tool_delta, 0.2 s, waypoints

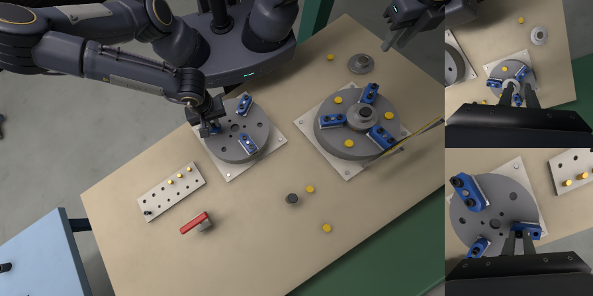R -151 631 283, 1 100 1, -97 1 -24, 15. L 327 471 383, -1 100 0, 99 1 13, 24. Base. Camera 763, -18 94 29, 98 19 0

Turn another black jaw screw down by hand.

R501500500499500564485 L500500500 B500500500
